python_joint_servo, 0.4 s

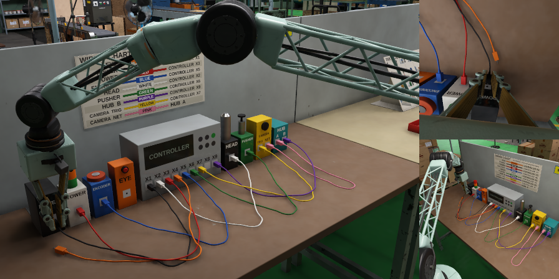R joints 45 71 45 -7 58 49, 785 -805 923, 0 -14 -99, 100 -1 0, 15. Torso joints 230. Base. Camera 1041 233 1540, -56 -74 -37, -79 61 -2
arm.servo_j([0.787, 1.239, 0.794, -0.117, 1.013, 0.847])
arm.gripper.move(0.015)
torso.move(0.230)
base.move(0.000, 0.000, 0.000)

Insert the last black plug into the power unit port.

arm.servo_j([0.793, 1.252, 0.762, -0.115, 1.032, 0.838])
arm.gripper.move(0.000)
